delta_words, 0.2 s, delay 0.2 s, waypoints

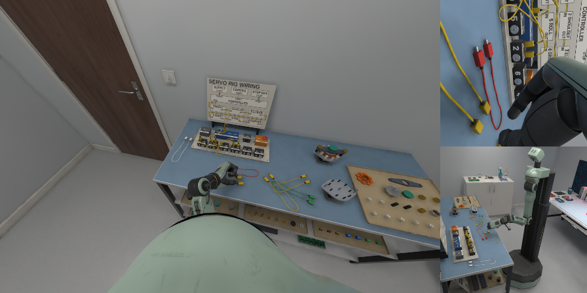R 80 700 372, 74 67 0, 3 -4 100, 8, tips 19 37 149, 21 75 150, 8 52 89, -13 49 80. Base. Head -8 50. Camera 778, 0 76 65, 100 0 0

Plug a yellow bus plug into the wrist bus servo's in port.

R right 10 down 48 near 1 ccw 4 open 1t500500501i500501500m500500500r500500499 B500500500 E501500
